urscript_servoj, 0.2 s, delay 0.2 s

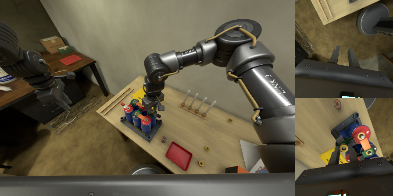R joints 104 4 -109 107 -69 9 158, 446 -33 188, 0 0 -100, -56 83 0, 26. L joints 134 55 -124 129 -78 21 89, 405 370 303, 0 0 -100, -94 -35 0, 27. Torso joints 801. Base. Camera 127 0 673, 65 -1 -76, -1 -100 0
servoj([1.8217, 0.0661, -1.8989, 1.8668, -1.2057, 0.1551, 2.7615]) # right
rq_move(194) # right
servoj([2.3350, 0.9519, -2.1668, 2.2470, -1.3564, 0.3618, 1.5589]) # left
rq_move(192) # left
set_torso([0.801])
set_base([0.000, 0.000, 0.0000])

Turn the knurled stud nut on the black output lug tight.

servoj([1.8205, 0.0658, -1.8976, 1.8670, -1.2071, 0.1532, 2.7697]) # right
rq_move(159) # right
servoj([2.3348, 0.9517, -2.1668, 2.2461, -1.3565, 0.3618, 1.5581]) # left
set_base([0.000, 0.000, 0.0003])
